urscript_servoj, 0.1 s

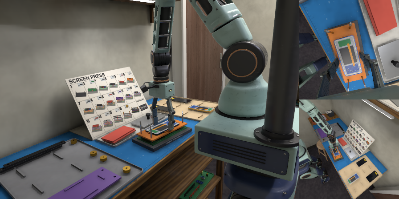R joints -7 29 -23 131 27 24 60, 374 -86 67, 0 0 -100, 99 -14 0, 80. Torso joints 429. Base. Camera -135 634 430, 60 -75 -28, -79 -61 -5
servoj([-0.1160, 0.4977, -0.4018, 2.2951, 0.4673, 0.4231, 1.0429])
rq_move(106)
set_torso([0.429])
set_base([0.000, 0.000, 0.0000])

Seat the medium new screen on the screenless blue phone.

servoj([-0.1280, 0.4840, -0.4153, 2.2965, 0.4563, 0.4356, 1.0526])
